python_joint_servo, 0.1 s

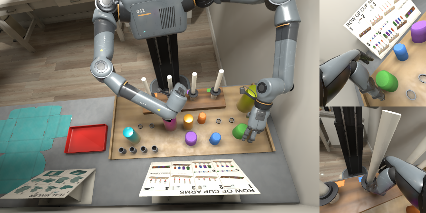R joints 71 26 -86 70 -61 89 101, 380 22 132, -24 -36 -90, -77 63 -5, 15, tips 17 25 124, 25 67 125, 6 45 64, -14 43 56. L joints 74 81 -107 81 -51 19 150, 621 347 136, 1 0 -100, -94 34 -1, 96, tips 17 12 122, 29 -105 124, 6 -107 125, -13 -40 66. Torso joints 698. Base. Camera 848 23 948, -44 -9 -89, 9 99 -14
right.servo_j([1.245, 0.451, -1.498, 1.221, -1.072, 1.546, 1.756])
right.gripper.move(0.015)
right.move_thumb(0.017, 0.025, 0.124)
right.move_index(0.025, 0.067, 0.125)
right.move_middle(0.006, 0.045, 0.064)
right.move_ring(-0.014, 0.043, 0.056)
left.servo_j([1.299, 1.407, -1.863, 1.410, -0.886, 0.326, 2.612])
left.gripper.move(0.096)
left.move_thumb(0.017, 0.012, 0.122)
left.move_index(0.029, -0.105, 0.124)
left.move_middle(0.006, -0.107, 0.125)
left.move_ring(-0.013, -0.040, 0.066)
torso.move(0.698)
base.move(0.000, 0.000, 0.000)

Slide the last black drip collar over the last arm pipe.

right.servo_j([1.245, 0.447, -1.499, 1.215, -1.071, 1.546, 1.754])
right.gripper.move(0.000)
right.move_thumb(0.017, 0.026, 0.123)
right.move_index(0.025, 0.065, 0.124)
left.servo_j([1.259, 1.393, -1.857, 1.411, -0.878, 0.292, 2.594])
left.gripper.move(0.082)
left.move_thumb(0.017, 0.001, 0.124)
left.move_index(0.028, -0.096, 0.125)
left.move_middle(0.006, -0.097, 0.125)
left.move_ring(-0.013, -0.041, 0.066)
